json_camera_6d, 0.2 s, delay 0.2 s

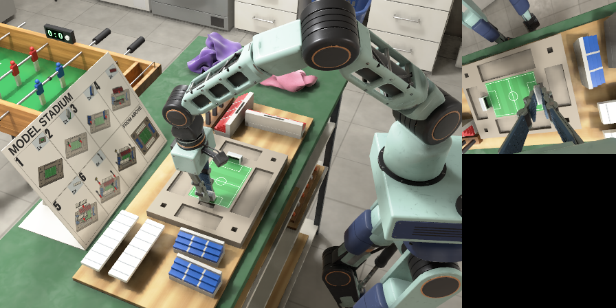R -61 90 1300, 14 67 73, -39 72 -58, 12. Base. Camera 1016, 0 -74 -67
{"arm": {"position": [-0.061, 0.090, 1.300], "rotation": [0.910, 0.209, -0.358, -0.392, 0.715, -0.578], "gripper": 0.012}, "base": [0.000, 0.000, 0.000]}

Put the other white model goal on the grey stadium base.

{"arm": {"position": [-0.062, 0.093, 1.301], "rotation": [0.909, 0.211, -0.359, -0.394, 0.714, -0.579], "gripper": 0.007}, "base": [0.000, 0.000, 0.000]}
